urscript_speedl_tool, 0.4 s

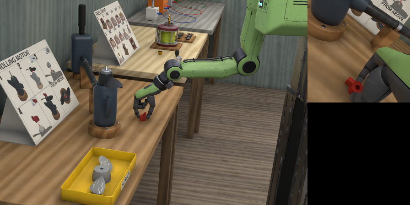R 3 706 1704, 0 100 0, -99 0 14, 11, tips 15 28 124, 15 63 125, 6 44 71, -10 40 63. Base. Camera 726, 2 36 93, 100 -7 0

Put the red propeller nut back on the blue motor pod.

speedl(in_tool([-0.001, 0.000, -0.067, 0.00, 0.00, 0.02]), a=5)
rq_move(255)
set_thumb([0.000, 0.003, 0.000])
set_index([0.000, 0.000, 0.000])
set_middle([0.000, 0.000, -0.007])
set_ring([0.000, 0.000, -0.007])
set_base([0.000, 0.000, 0.000])
